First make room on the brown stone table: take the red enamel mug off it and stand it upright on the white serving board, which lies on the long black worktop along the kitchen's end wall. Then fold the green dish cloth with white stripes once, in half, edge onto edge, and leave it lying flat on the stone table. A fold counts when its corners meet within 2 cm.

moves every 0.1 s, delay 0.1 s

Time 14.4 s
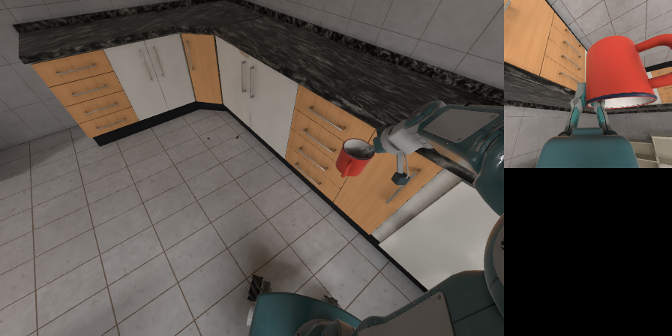C550 R583603358493587549401500487005

B566476437
B567476436
B567476436
B566476438
B565477439
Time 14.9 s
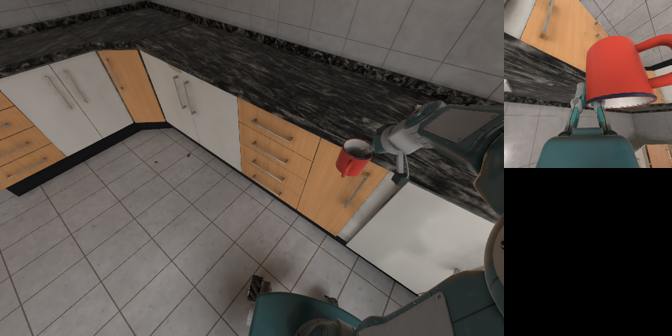C550 R583603358493587549401500487005

B562478441
B559479443
B557480446
B553482450
B548484454
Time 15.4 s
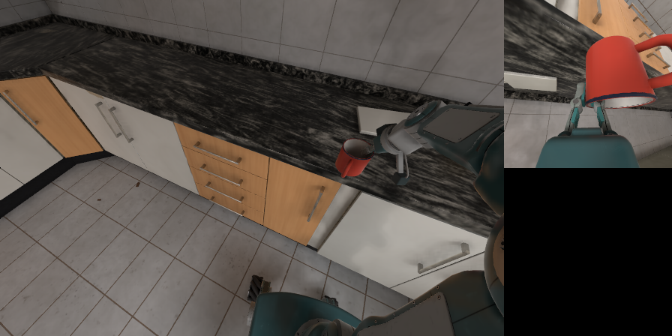C550 R582603358493587549401500487005

B543486459
B538487464
B533489469
B527491475
B521494481
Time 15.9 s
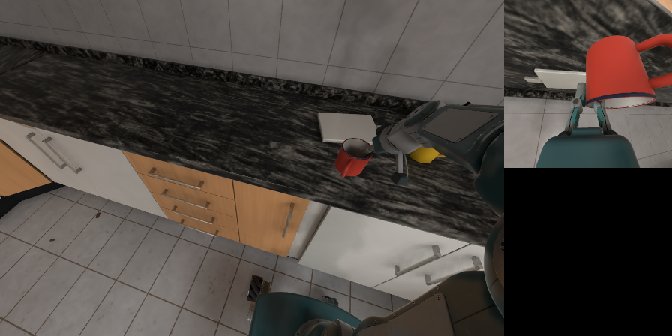C550 R582603358493587549401500487005

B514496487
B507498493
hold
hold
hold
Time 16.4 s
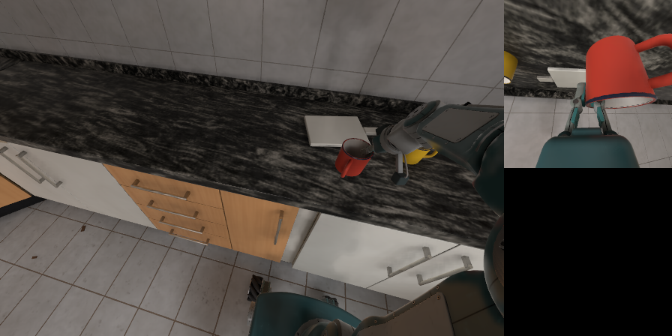C550 R582603358493587549401500487005

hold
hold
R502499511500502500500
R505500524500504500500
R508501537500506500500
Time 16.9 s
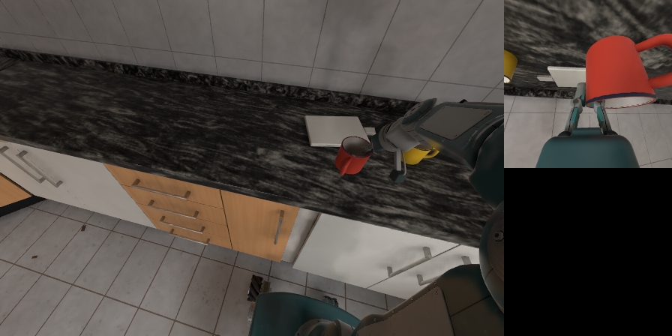C550 R583603362495587549401500489005

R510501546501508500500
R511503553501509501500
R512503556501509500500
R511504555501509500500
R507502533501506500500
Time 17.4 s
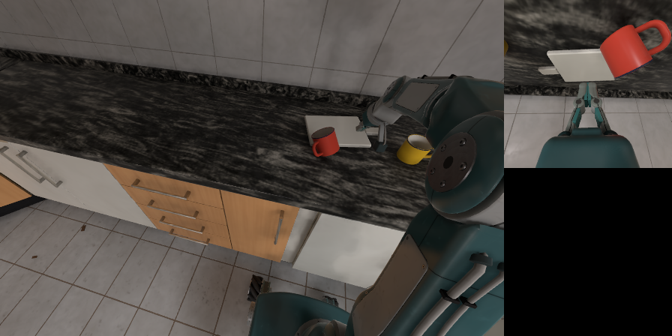C550 R589605389502587549400500504000

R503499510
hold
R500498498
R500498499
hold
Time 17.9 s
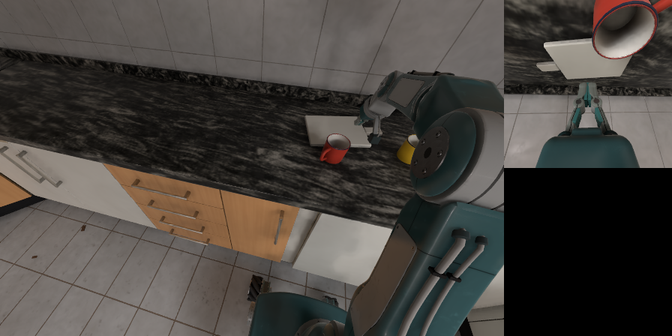C550 R590606395504587550400500508000

hold
hold
R500500498500500500540
R496506494498502500500
R492512491496504501500
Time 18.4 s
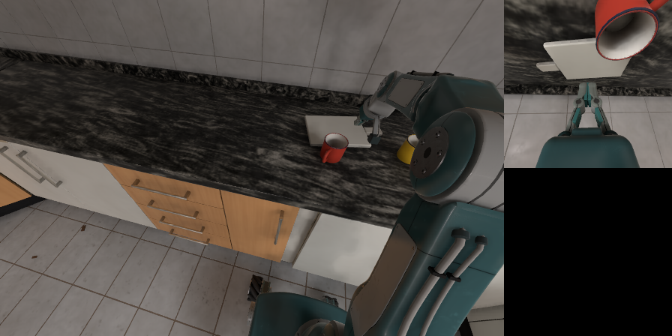C550 R590606395504587550400500508000

R491515491496504501500
R493518492497503500500
R495520493498502500500
R497520496
R499520498
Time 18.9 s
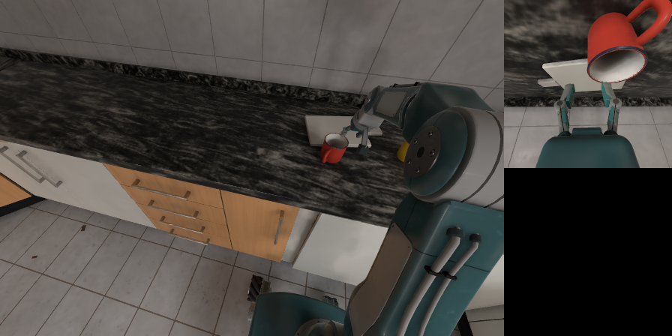C550 R586615391506590544401500514040

R500521498
R500520498
R500516499
R500508499
R501502499
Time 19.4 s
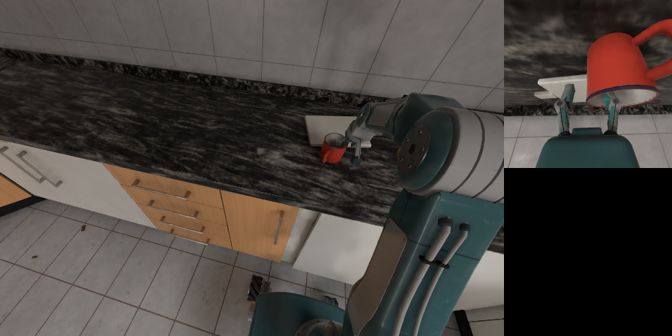C550 R585628391506590544401500514040

hold
hold
R500498499500500500460
hold
hold
hold
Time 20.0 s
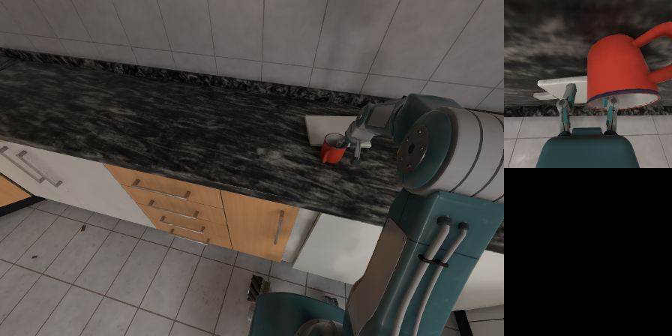C550 R585628391506590544401500514029

hold
hold
R500497498
R500486499
R501474501
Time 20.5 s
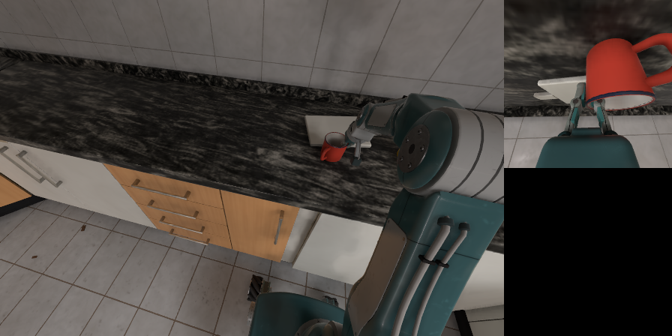C550 R585627391506590543401500514005

R504469506
R508471515
R513482528
R518492538
R520498542
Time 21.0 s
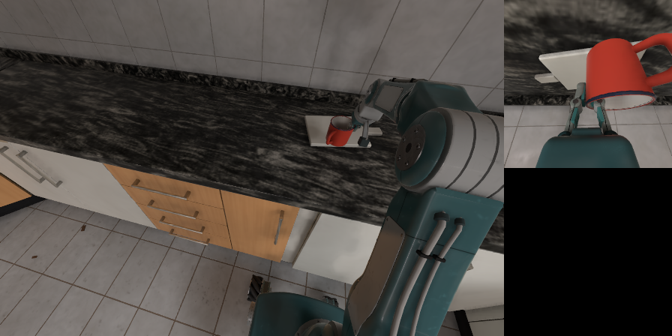C550 R590615401506590543401500514005

R519499543
R518500541
R517500538
R512507526
R507515513
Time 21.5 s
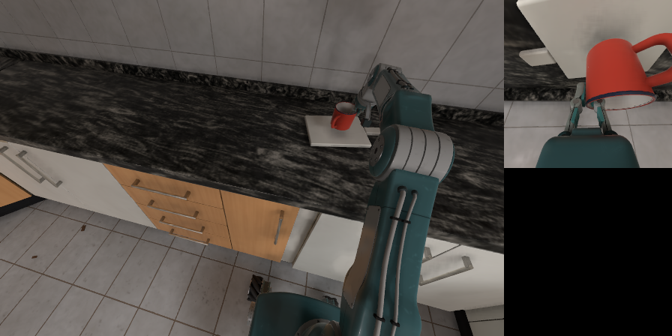C550 R599616423506590543401500514005

R503511505
hold
hold
hold
R500506499
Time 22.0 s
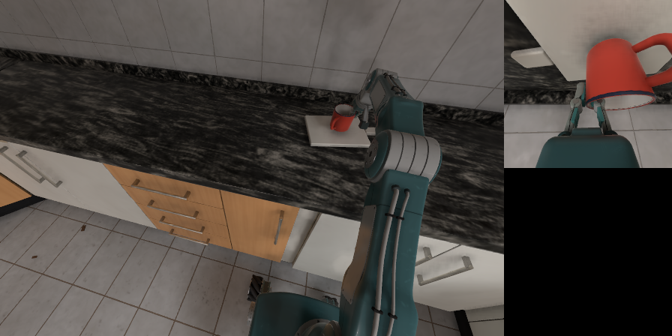C550 R600620425507590544401500514005

R500513499
R500510499
hold
hold
R500502498500500500520
hold
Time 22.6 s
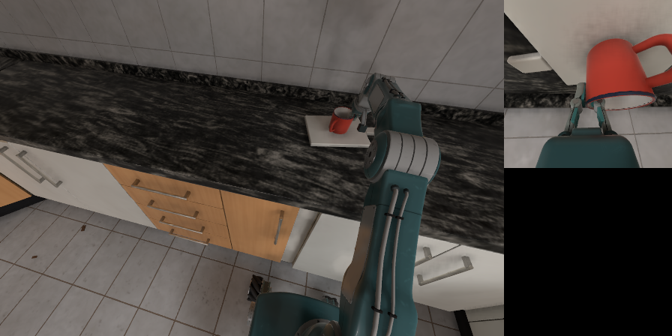C550 R600624426506590544401500514005

hold
hold
R501491499
R500479499
R496467495499501500500
